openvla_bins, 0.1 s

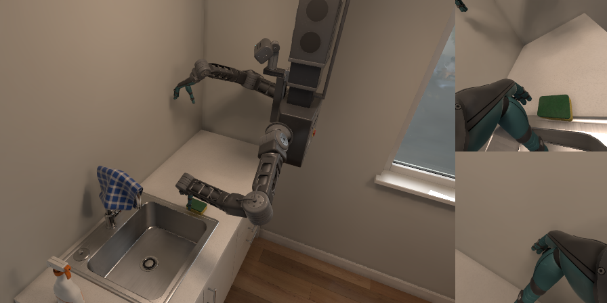R -244 -294 1710, -6 83 55, -91 -27 30, 96, tips 15 -12 123, 21 106 124, 4 106 125, -13 107 122. L -191 240 1499, -7 83 56, 14 56 -82, 91, tips 15 7 125, 21 -99 126, 4 -99 126, -12 -100 122. Base. Camera 2060, 6 -83 -55

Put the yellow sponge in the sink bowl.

128 128 128 128 128 128 255 128 128 128 128 128 128 128 128 128 128 128 128 131 127 133 126 139 136 243 128 128 128 128 128 128 128 128 128 128 128 128 128 128 128
